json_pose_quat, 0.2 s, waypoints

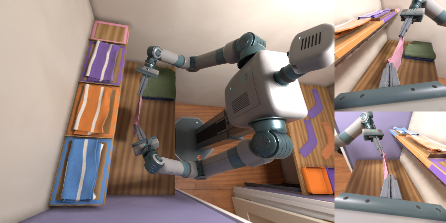R 598 -102 312, 26 84 -48, 95 -30 1, 2. L 597 112 297, 33 -77 -55, -92 -40 0, 2. Base. Camera 584 338 1202, -16 -35 -92, -98 -1 17
{"right": {"position": [0.598, -0.102, 0.312], "rotation": [0.299, -0.693, -0.511, -0.411], "gripper": 0.002}, "left": {"position": [0.597, 0.112, 0.297], "rotation": [0.260, 0.734, -0.484, 0.399], "gripper": 0.002}, "base": [0.000, 0.000, 0.000]}

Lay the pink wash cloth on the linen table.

{"right": {"position": [0.593, -0.103, 0.303], "rotation": [0.293, -0.697, -0.515, -0.404], "gripper": 0.000}, "left": {"position": [0.592, 0.116, 0.303], "rotation": [0.267, 0.730, -0.489, 0.396], "gripper": 0.000}, "base": [0.000, 0.000, -0.001]}
